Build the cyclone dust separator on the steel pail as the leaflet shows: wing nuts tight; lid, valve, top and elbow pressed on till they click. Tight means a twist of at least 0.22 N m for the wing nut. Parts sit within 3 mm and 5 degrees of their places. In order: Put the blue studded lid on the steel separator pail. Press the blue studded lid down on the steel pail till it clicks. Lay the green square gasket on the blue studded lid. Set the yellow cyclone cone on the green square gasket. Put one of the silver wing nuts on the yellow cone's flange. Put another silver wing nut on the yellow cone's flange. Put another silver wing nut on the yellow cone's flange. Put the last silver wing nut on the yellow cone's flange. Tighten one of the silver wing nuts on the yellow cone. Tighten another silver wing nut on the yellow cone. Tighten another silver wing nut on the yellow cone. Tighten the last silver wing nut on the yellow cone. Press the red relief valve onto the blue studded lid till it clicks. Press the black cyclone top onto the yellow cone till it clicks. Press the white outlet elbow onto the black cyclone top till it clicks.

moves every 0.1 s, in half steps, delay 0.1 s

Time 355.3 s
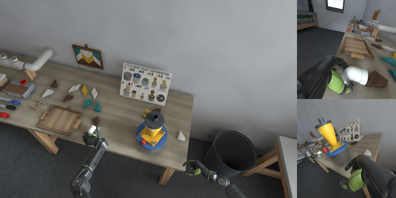C553 R576791330415553493493500600017t515524624i515570625m506544574r490541566l478540559e654749244 L413824402490570571599500514043t515483625i523426625m506425625r490460566l479461560e426772299

Lt500496500i500505500m500505500
Lt500501500i500505500m500499500
Li500505500m500499500
Lt500491498i500503499m500505498r500500499l500500499
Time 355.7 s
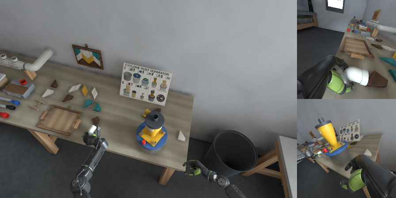C553 R576791330415553493493500600017t515524624i515570625m506544574r490541566l478540559e654749244 L413824402490570571599500514039t515483625i523431626m506427626r490460566l479461560e426772299

Lt501476495i499508498m500512497r500500497l500500498
Lt502475494i499508497l501500497
Lt502475494i499511497m500512496r500500497
Lt502474493m499513495r500500497l501499497
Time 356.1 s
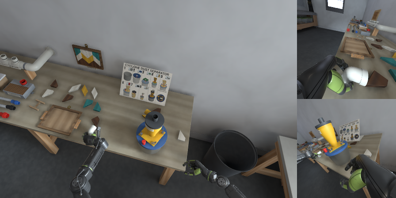C553 R576791330415553493493500600017t515524624i515570625m506544574r490541566l478540559e654749244 L413824402490570571599500514035t515480624i524432625m506428625r490460563l479461557e426772299

Li498512497r500500497
L499494498r500500497l500500498
L500480497500502500500m500513496r500500497l500500498
L503460498
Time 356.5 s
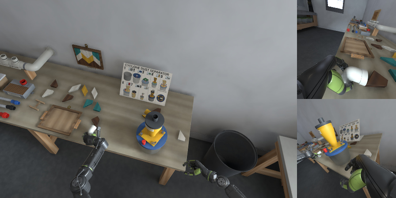C553 R576791330415553493493500600017t515524624i515570625m506544574r490541566l478540559e654749244 L413824402490570571599500514035t515480624i523432625m505429625r491460560l479460554e426772299

L518440496500508500500r499499498l500499498
L535424493500518500500
L554420491502526499500e458466482
L565422489500532500500t503471492i499514496m500515495r500499499l500499499
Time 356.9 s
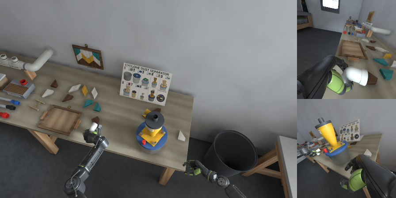C553 R576791330415553493493500600017t515524624i515570625m506544574r490541566l478540559e654749244 L419810401497570572600500504035t515480624i523432625m506428625r490460558l479459552e421768297

L570424488500534500500t503468490i498516495m500517494
L573424489500536500500t504464488i498517494m500518493r500499499l500499499
L571424490500536500500r500499499
L571426490499534498500r500498499e485466497
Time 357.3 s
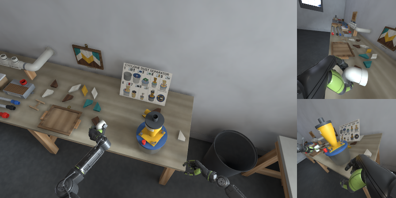C553 R576791330415553493493500600017t515524624i515570625m506544574r490541566l478540559e654749244 L435794399515570570598500479034t515480624i523432625m507429625r490459557l478458551e414762294

L571424490499534498500
L573424489500536500500
L573424489500536500500
L571424490500534500500
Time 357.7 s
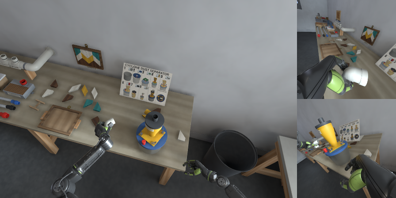C553 R576791330415553493493500600017t515524624i515570625m506544574r490541566l478540559e654749244 L451779397532570564589500455034t515480624i524432625m507429625r490457556l478458551e411755294

L572424492499534498500
L572424492499536498500e510468513
L573422489502536499500e512462516
L571422490502534499500e516466518
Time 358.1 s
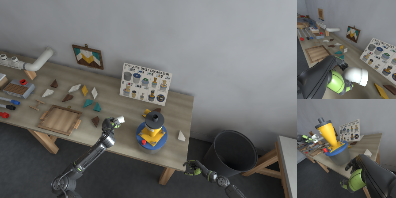C553 R576791330415553493493501600017t515524624i515570625m506544574r490541566l478540559e654749244 L467763395548571553575499434034t515480624i524432625m507429625r490457556l478458551e413749296

L571428490499534498500e522468521
L572420492500534500500
L571424490500534500500
L571424490500534500500
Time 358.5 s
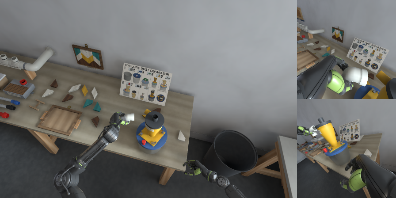C553 R576791330415553493493500600017t515524624i515570625m506544574r490541566l478540559e654749244 L484747392559571539556499417034t515480624i524432625m507429625r490457556l478458551e417741300

L572424492499536498500
L572426492499536498500
L568434495502534499500
L563446499502534499500t505464488
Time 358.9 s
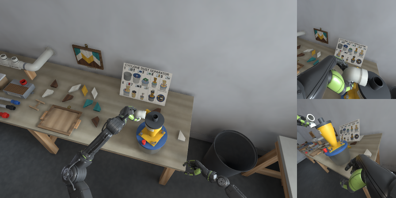C553 R576791330415553493493500600017t515524624i515570625m506544574r490541566l478540559e654749244 L500731390567571521532498405034t515480624i524432625m507429625r490457556l478458551e426734306

L555458505500536500500
L549468510500536500500
L544478514500534500500
L541484513502532499500
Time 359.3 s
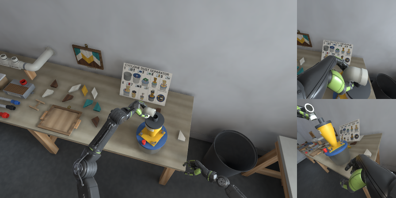C553 R576791330415553493493500600017t515524624i515570625m506544574r490541566l478540559e654749244 L512723391570571503506498400034t516480624i524432625m507429625r490457556l478458551e438729311

L530490509502526499500
L518492506502518499500
L507494502
L500498497500502500500
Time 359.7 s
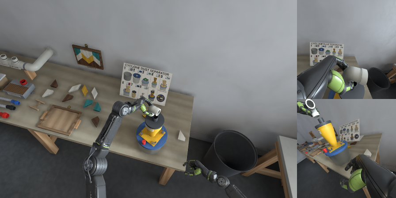C553 R576791330415553493493500600017t515524624i515570625m506544574r490541566l478540559e654749244 L519722393570571491489498401034t516480624i524432625m507429625r490457556l478458551e450726314

L498498497
hold
hold
L508502494501500502500
L519506488504500505500
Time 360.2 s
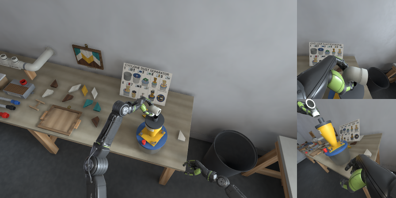C553 R576791330415553493493500600017t515524624i515570625m506544574r490541566l478540559e654749244 L519722393570571490488498401034t516480624i524432625m507429625r490457556l478458551e452726314

L527508486504500505500e499500498
L527510486504500505500e504502502
L519510488e500508500
L509514493501502502500
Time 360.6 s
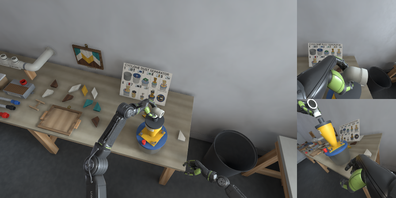C553 R576791330415553493493500600017t515524624i515570625m506544574r490541566l478540559e654749244 L524724391568573492488500401034t516480624i524432625m507429625r490457556l478458551e451726314

L500506497
L498502497
hold
L498498497
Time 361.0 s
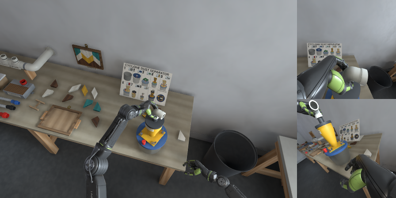C553 R576791330415553493493501600017t515524624i515570625m506544574r490541566l478540559e654749244 L526726391567574492487500401034t516480624i524432625m507429625r490457556l478458551e451728314

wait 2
L498498497
L499500496
L499502496
L498504497
L496504498
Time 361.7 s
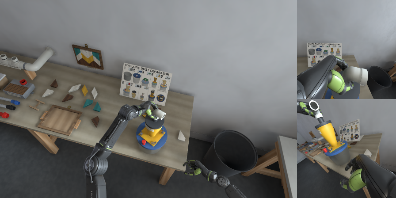C553 R576791330415553493493500600017t515524624i515570625m506544574r490541566l478540559e654749244 L526727391567574492487500401034t516480624i524432625m507429625r490457556l478458551e451728314

L498506497
L498506497
L498506497
L498508497
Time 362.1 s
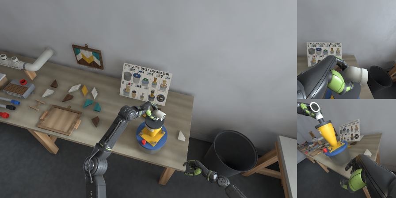C553 R576791330415553493493500600017t515524624i515570625m506544574r490541566l478540559e654749244 L526728391567574492487500401034t516480624i524432625m507429625r490457556l478458551e450729314

L498508497
L498508497
L498508497
L498508497
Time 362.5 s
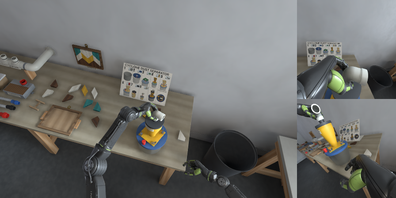C553 R576791330415553493493500600017t515524624i515570625m506544574r490541566l478540559e654749244 L526730391567574492487500401034t516480624i524432625m507429625r490457556l478458551e450731314

L498508497
L498508497
L498510497
L499510498
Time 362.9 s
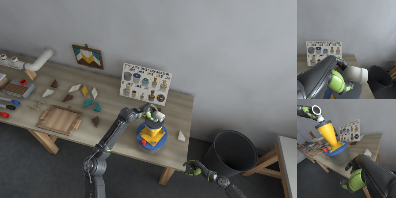C553 R576791330415553493493500600017t515524624i515570625m506544574r490541566l478540559e654749244 L526732391567574492487501401034t517479624i524432625m507429625r490457556l478458551e449732314

hold
hold
L499504498
L499500498t502473492i498513496m498514495
Lt500490498i499504499m499505498
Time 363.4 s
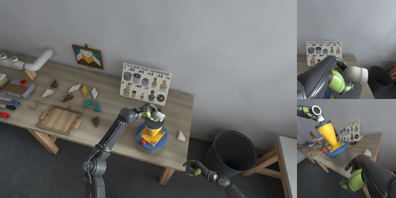C553 R576791330415553493493500600017t515524624i515570625m506544574r490541566l478540559e654749244 L526732391567573492487501401034t517479624i524432625m507429625r490457556l478458551e449732315

Lt500501500i500499500m501499500
Lt501503500i500497500m501497500
Lt501504500i500495500m501495500
Lt499512500i500485500m500486500r500502504l501502502
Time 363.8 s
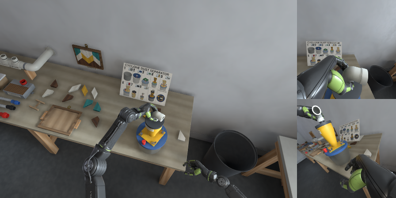C553 R576791330415553493493500600017t515524624i515570625m506544574r490541566l478540559e654749244 L526732391567574492487501401039t517482624i524430625m507427625r490457556l478458551e449732315

Lt498512499i500487500m499490500r500501504l500501503
Lt498506500i500492500r500502507l500502506
Lt499500500
L498496497t499498500r500500503l500500503
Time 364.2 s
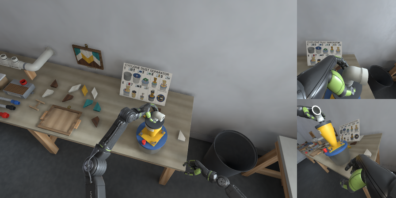C553 R576791330415553493493500600017t515524624i515570625m506544574r490541566l478540559e654749244 L526733391567574492487500401062t516493624i524416625m506415625r490459561l478460555e449732315

Lt500504500i500493500m500494500r500500502l501500502
Lt500511500i500488500m500488500r500500502
hold
Lr500500501l500500501
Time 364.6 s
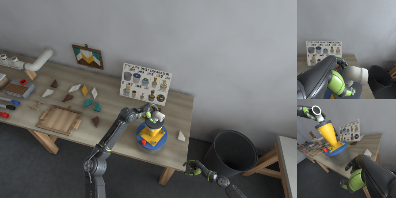C553 R576791330415553493493500600017t515524624i515570625m506544574r490541566l478540559e654749244 L526733391567574492487500401073t515497624i524409625m506409625r490459565l479461559e449732315

hold
hold
L495496497
L479494496
L460490498
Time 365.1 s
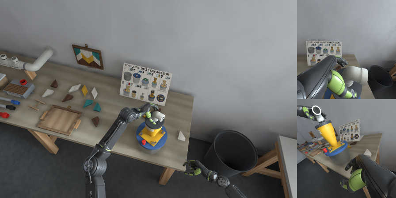C553 R576791330415553493493500600017t515524624i515570625m506544574r490541566l478540559e654749244 L526732391567574492487500401084t515503624i524404625m506404625r490459566l479461559e449732314

L443488499
L431486496502498499500
L416496487500492497500e436510479
L406510477499488496500
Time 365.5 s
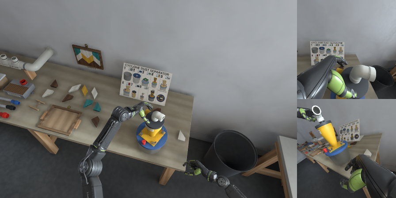C553 R576791330415553493493500600017t515524624i515570625m506544574r490541566l478540559e654749244 L515730391567574493488501401084t515503624i524404625m506404625r490459566l479461559e442733313

L398524468499482496500
L399530465501478494500
L400534464499478493500
L405534463499480493500
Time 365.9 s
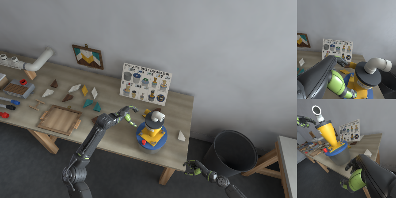C553 R576791330415553493493500600017t515524624i515570625m506544574r490541566l478540559e654749244 L494735386570571502501501400084t515503624i524404625m506404625r490459566l479461559e423739304

L412532465499480493500e426522436
L420528469499482496500e439518439
L441518477499488496500e460514455
L465512484499492498500
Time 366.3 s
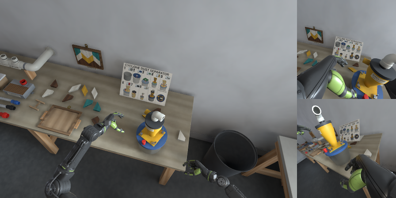C553 R576791330415553493493500600017t515524624i515570625m506544574r490541566l478540559e654749244 L475742379573568513517501401084t515503624i524404625m506404625r490459566l479461559e407745291

L484506492
L493500498
L496498498
hold
